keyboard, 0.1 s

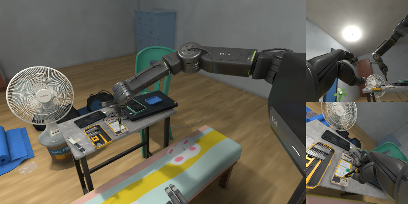R -162 500 738, -1 100 5, -36 -5 93, 6, tips 12 30 104, 19 48 105, 5 49 105, -8 36 46, -19 35 42. L 58 492 326, -43 19 89, 43 90 2, 41, tips 12 -13 105, 20 -66 106, 5 -66 105, -8 -34 55, -18 -33 50. Camera 602, 0 50 87, 100 0 0

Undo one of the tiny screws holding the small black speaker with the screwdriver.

R> r2 x6
